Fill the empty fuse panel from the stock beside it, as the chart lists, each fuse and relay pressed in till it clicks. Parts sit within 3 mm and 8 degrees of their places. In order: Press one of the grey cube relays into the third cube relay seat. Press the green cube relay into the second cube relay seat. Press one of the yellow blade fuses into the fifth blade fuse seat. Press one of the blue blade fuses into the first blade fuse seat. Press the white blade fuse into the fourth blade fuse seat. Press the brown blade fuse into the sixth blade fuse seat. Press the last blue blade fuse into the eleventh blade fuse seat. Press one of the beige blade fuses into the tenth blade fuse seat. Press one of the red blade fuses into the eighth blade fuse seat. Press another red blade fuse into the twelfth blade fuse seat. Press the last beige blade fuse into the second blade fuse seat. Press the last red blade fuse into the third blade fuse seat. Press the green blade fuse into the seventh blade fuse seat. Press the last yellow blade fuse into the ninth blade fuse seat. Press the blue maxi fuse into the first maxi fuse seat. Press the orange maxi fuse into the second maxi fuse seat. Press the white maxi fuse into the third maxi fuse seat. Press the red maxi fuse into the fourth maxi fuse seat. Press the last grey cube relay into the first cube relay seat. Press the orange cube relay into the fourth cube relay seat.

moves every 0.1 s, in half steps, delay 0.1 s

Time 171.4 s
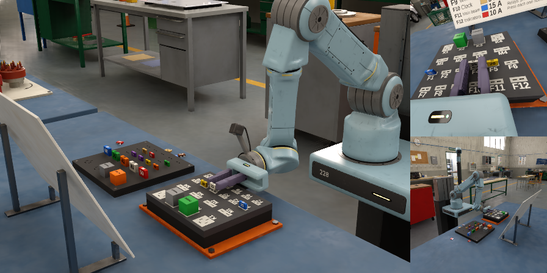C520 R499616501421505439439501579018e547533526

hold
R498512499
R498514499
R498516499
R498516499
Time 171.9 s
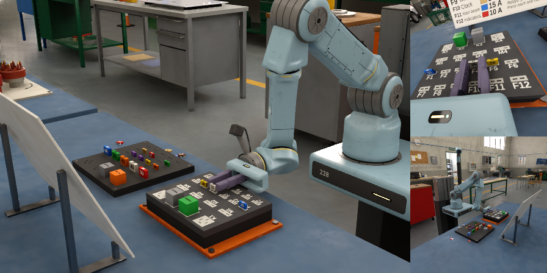C520 R499617501421506439439501579018e546534525

hold
hold
R500504500
R500500500
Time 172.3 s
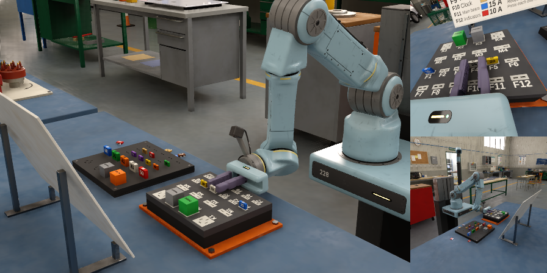C520 R499618501421506439439501579018e546534525

hold
R500498500
hold
hold
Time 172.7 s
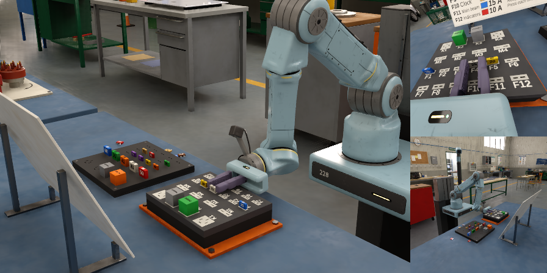C520 R499618501421507439439500579018e547533525

R500498500500500500510
R500498500500500500506
R500500500
hold
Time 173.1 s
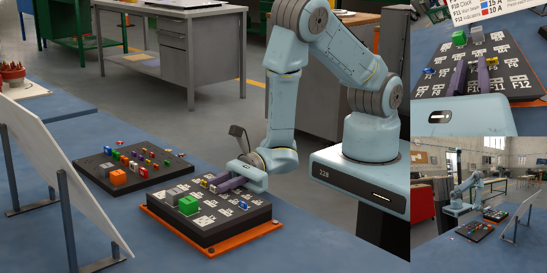C520 R499617501421507439439500579024e547533525

R500494500
R499482502
R497474508503498499500
R494476520508494498500
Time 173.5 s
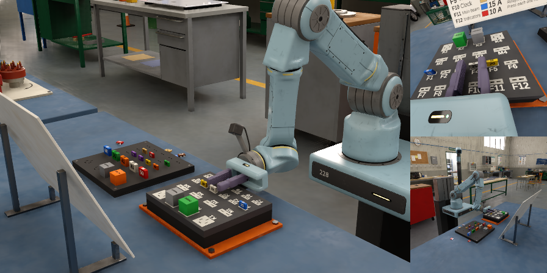C520 R498615501421507439439500579024e549530527

R488482537515488495500
R484488551520482491500
R483494560523476491500
R484500563524474492500
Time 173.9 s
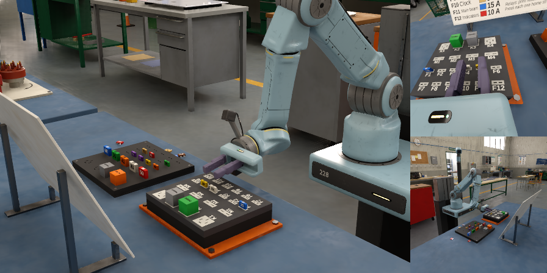C520 R495611512431520431429492570024e550523534

R480502565525474490500
R480504568525472490500
R481506571525470490500
R478508576525466490500
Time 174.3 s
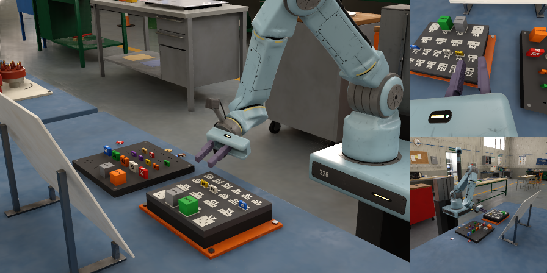C520 R490612527448538424415486551024e547520542

R476510582525462490500
R473514594529456488500
R473518602529450488500
R473522606527448487500
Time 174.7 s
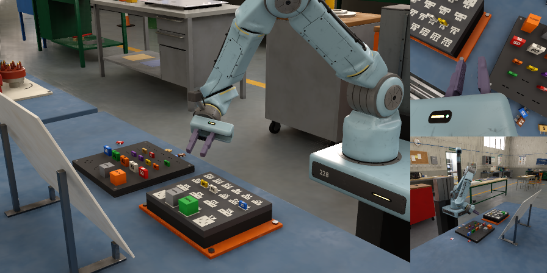C520 R485614544472555421404484523024e537525551

R470526611527446487500
R470528602523448486500
R475528591517452487500
R479530574514460490500
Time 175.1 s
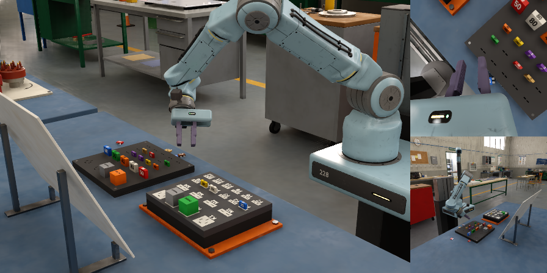C520 R478620569512571431403494477024e524537562

R485526550510472492500
R491524530506484494500
R497516512501492498500
R501508503
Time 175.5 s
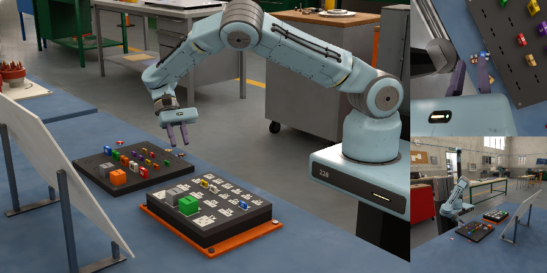C520 R475625577524574437407499464024e518545567

R500504500
hold
hold
R500506500501500503500
R500514500502502504500
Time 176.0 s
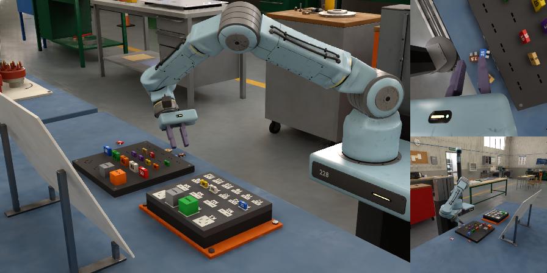C520 R475626577524574437407499463024e518545567

R500520500e495514490
R500520500e493518493
R502514501
R503508502
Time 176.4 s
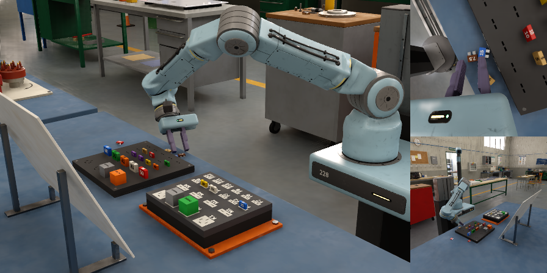C520 R475630577523574437407498464024e517548565

R502504501
hold
hold
R500502500500500500476
hold
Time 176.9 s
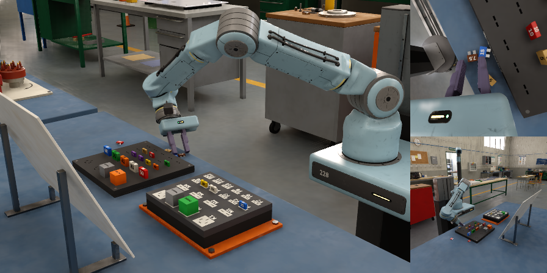C520 R476630577523574437407498464024e517548566

hold
R498502499499500502500
hold
hold
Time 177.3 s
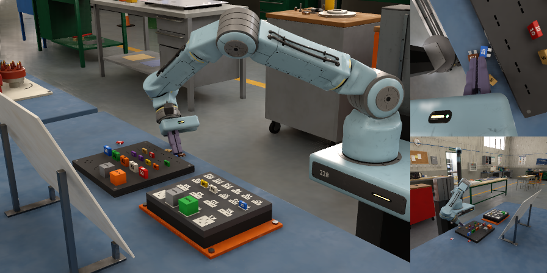C520 R476630577523574437407498464000e517548566

R498494499
R498482499
R505472492500504500500
R515466481500512500500
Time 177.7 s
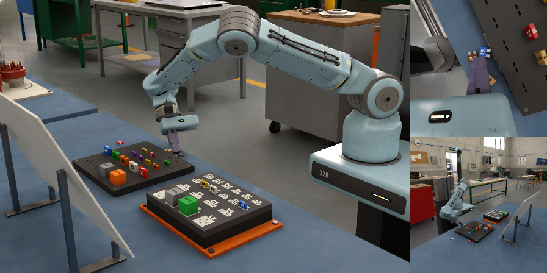C520 R476628577522574437407498464000e518545565

R529468462500524500500
R545474441500536500500
R555484428500544500500
R557494425498548499500e561448430
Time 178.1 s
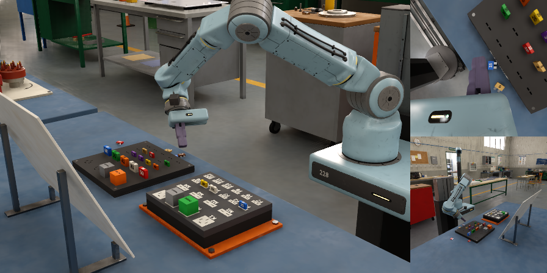C520 R485622565505574433401498489000e529533555

R556502427498546499500e560458432
R554510430500542500500e558466439
R548516440500538500500e548476450
R538520451500532500500e536488459
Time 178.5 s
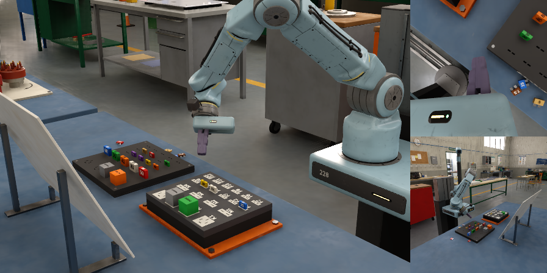C520 R496623552486574434402498519000e541526542

R525522468500520500500
R512520484500510500500
R504514493500504500500
R501508498
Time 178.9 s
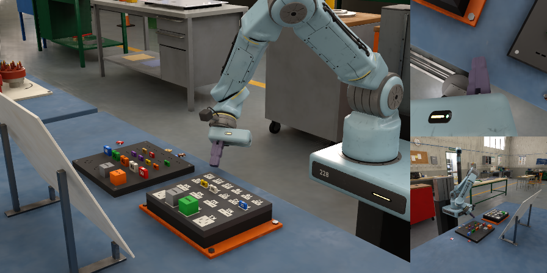C520 R501627546477574436405498532000e543526538

hold
R500500500
hold
hold
R492484512501508498524
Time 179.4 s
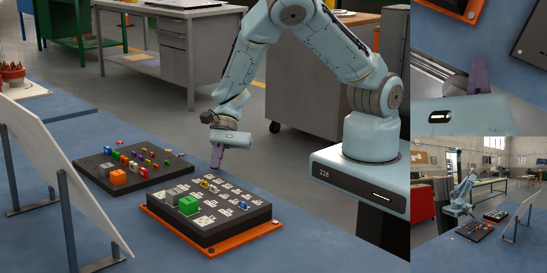C520 R501628546477574437406498533000e543526538

R484472525503518495500
R472470544507530493500
R461476558509542489500
R453482570513552487500
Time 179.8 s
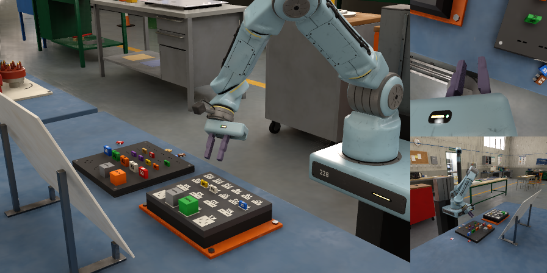C520 R495622555468578446415501552024e546522540

R449490576514556485500e500506493
R449498576514556485500e489518488
R451506573513552487500
R460514562511544490500
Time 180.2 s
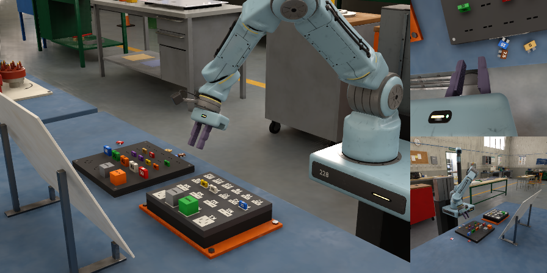C520 R482621573459587472446502584024e544524539

R469520549510534492500
R480520532506524494500
R489518517504514498500
R496512507
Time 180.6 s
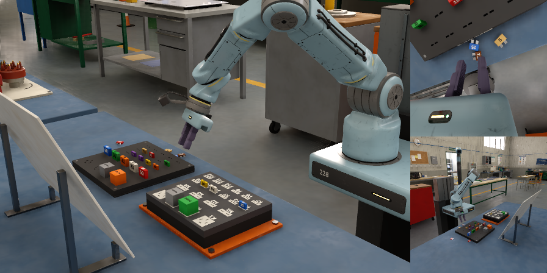C520 R479625578458589481460501592024e540529538

R499508502501500498500
hold
R500500500500500500500
hold
hold
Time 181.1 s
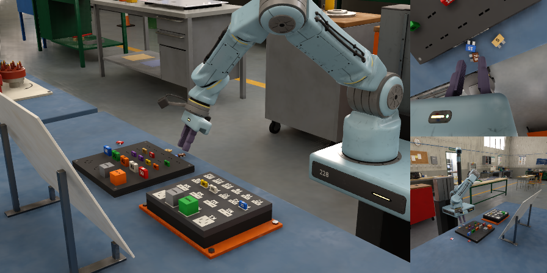C520 R478626579459589482460500592024e540530538

R502508501502504501500
R502514501503506499500
R502518501
R500520500500502500500
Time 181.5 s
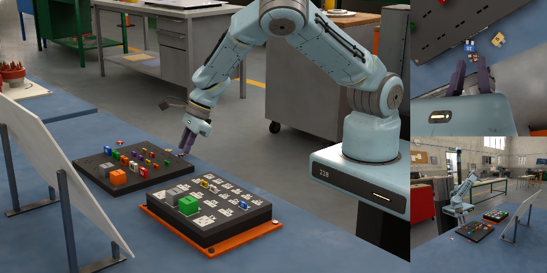C520 R479629579458589484463499593024e539532537

R501516498
R502510497
hold
hold
